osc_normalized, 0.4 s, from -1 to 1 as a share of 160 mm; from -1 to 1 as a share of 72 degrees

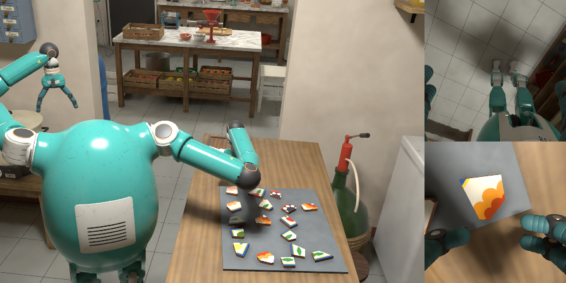R 66 -548 63, 0 0 -100, 61 80 0, 48, tips 0 -33 131, 12 32 132, -12 32 132. L 420 129 314, 0 0 -100, 0 -100 0, 126, tips 0 75 145, 12 -74 147, -12 -74 147. Base. Camera -1276 41 993, 83 -30 -46, -32 -95 4

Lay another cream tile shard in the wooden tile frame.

[-0.134, 0.035, -0.124, 0.000, -0.003, 0.091, 0.25, 0.000, 0.009, -0.007, 0.000, -0.011, -0.003, 0.000, -0.004, -0.006, 0.000, 0.000, 0.000, 0.000, 0.000, 0.000, -1.00, 0.000, 0.000, 0.000, 0.000, 0.000, 0.000, 0.000, 0.000, 0.000, 0.000, 0.000, 0.000]
